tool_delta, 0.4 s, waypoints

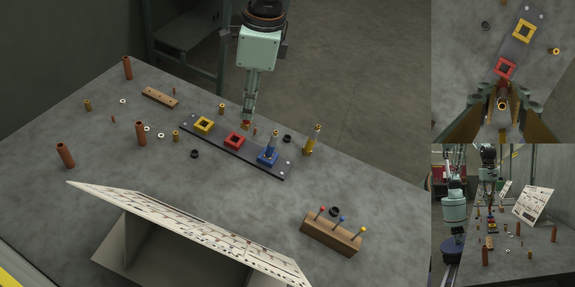R 119 538 581, 2 100 -1, 20 0 98, 21. Base. Camera 699, 5 76 65, 100 -6 0

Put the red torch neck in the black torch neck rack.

R523502549500502503479 B500500500
